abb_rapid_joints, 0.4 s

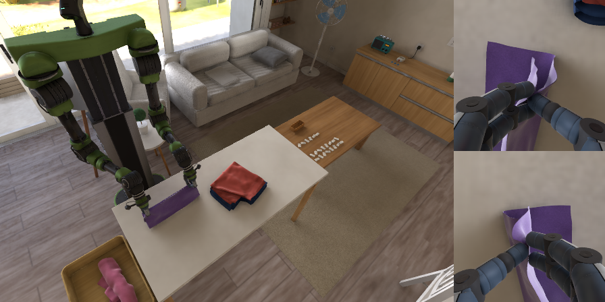R joints -19 -4 101 -16 -59 -154, 483 -107 897, 0 0 -100, -100 6 0, 0, tips 0 -10 145, 12 5 147, -12 5 147. L joints -7 -7 103 -10 -57 -164, 481 188 896, -1 0 -100, 99 10 -1, 0, tips 0 7 143, 12 -4 146, -12 1 145. Torso joints 756. Base. Camera 1217 -205 2140, -49 45 -75, 62 78 5
T_ROB_R: MoveAbsJ [-19.1,-4.5,100.6,-16.4,-59.4,-153.8], vmax, fine, tool0;
T_ROB_R: g_MoveTo 0.0;
T_ROB_R: Set_thumb [0.0,-9.9,145.1];
T_ROB_R: Set_index [11.5,5.2,147.2];
T_ROB_R: Set_middle [-11.5,5.4,146.7];
T_ROB_L: MoveAbsJ [-7.4,-7.2,103.1,-10.4,-57.5,-164.4], vmax, fine, tool0;
T_ROB_L: g_MoveTo 0.0;
T_ROB_L: Set_thumb [0.0,7.3,143.2];
T_ROB_L: Set_index [11.5,-3.8,145.8];
T_ROB_L: Set_middle [-11.5,1.0,144.5];
Set_torso [756.1];
Set_base [0.0,0.0,0.0];

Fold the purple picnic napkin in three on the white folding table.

T_ROB_R: MoveAbsJ [-18.0,-1.4,98.5,-15.5,-60.0,-155.3], vmax, fine, tool0;
T_ROB_R: Set_thumb [0.0,5.4,138.0];
T_ROB_R: Set_index [11.5,-8.1,141.2];
T_ROB_R: Set_middle [-11.5,-7.1,141.4];
T_ROB_L: MoveAbsJ [-7.0,-4.0,101.1,-9.9,-58.4,-165.2], vmax, fine, tool0;
T_ROB_L: Set_thumb [0.0,-3.1,138.2];
T_ROB_L: Set_index [11.5,6.4,140.9];
T_ROB_L: Set_middle [-11.5,8.0,140.8];
Set_base [0.1,-0.2,0.0];
